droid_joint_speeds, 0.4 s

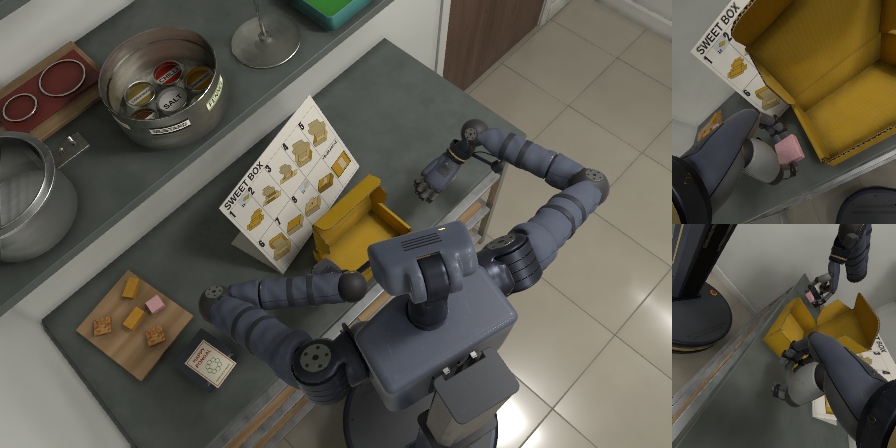R joints 37 70 -46 102 116 -72 -97, 432 -289 921, 19 16 -97, -34 94 9, 27, tips 15 26 124, 21 68 125, 4 68 125, -13 68 121, -27 70 109. L joints 70 28 -100 143 33 -116 123, 339 85 928, 1 0 -100, -97 -26 -1, 36, tips 15 -20 124, 24 -71 125, 6 -71 125, -10 -42 57, -22 -42 52. Torso joints 723. Base. Camera -224 241 2392, 43 -15 -89, -48 -87 -9

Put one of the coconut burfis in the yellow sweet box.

[0.00, 0.00, 0.00, 0.00, 0.00, 0.00, 0.00, 0.72, 0.000, 0.000, 0.000, 0.000, 0.000, 0.000, 0.000, 0.000, 0.000, 0.000, 0.000, 0.000, 0.000, 0.000, 0.000, 0.52, -0.73, -0.34, -0.43, 0.54, 0.27, 0.61, 0.78, 0.000, 0.000, 0.000, 0.000, 0.000, 0.000, 0.000, 0.000, 0.000, 0.000, 0.000, 0.000, 0.000, 0.000, 0.000, -0.001, 0.000, 0.000, 0.000]
